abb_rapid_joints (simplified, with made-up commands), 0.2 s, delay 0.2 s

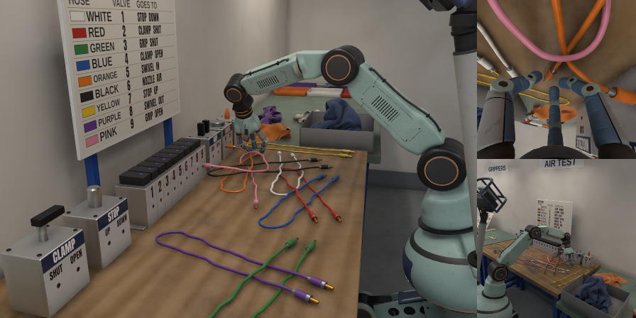R joints 12 30 68 -24 71 14, 559 -228 31, -9 -43 -90, 96 -29 4, 22, tips 0 -34 147, 9 7 147, -11 2 147. Torso joints 73. Base. Camera 179 1203 461, 28 -91 -30, -96 -29 -1
MoveAbsJ [12.3,29.8,67.7,-24.4,71.4,13.8], v10, fine, tool0;
g_MoveTo 22.3;
Set_thumb [0.0,-34.3,146.7];
Set_index [9.4,7.0,146.5];
Set_middle [-11.2,1.6,147.5];
Set_torso [72.8];
Set_base [0.0,0.0,0.0];

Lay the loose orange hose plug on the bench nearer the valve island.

MoveAbsJ [12.0,30.4,67.8,-25.1,71.6,15.2], v40, fine, tool0;
g_MoveTo 21.7;
Set_thumb [0.0,-35.0,146.5];
Set_index [9.8,5.5,146.4];
Set_middle [-11.7,1.0,147.1];
Set_base [0.2,0.0,0.0];
